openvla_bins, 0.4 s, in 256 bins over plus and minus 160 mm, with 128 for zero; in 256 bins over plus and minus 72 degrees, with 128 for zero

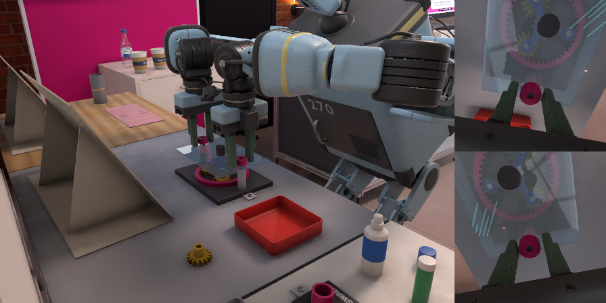R -62 -31 955, 5 92 38, -84 24 -49, 34. L 30 15 826, 4 92 39, 84 -24 49, 34. Base. Camera 413, -4 -92 -38

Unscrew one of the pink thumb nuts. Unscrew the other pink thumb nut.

128 128 128 132 207 160 79 128 128 128 132 207 161 79 128 128 128
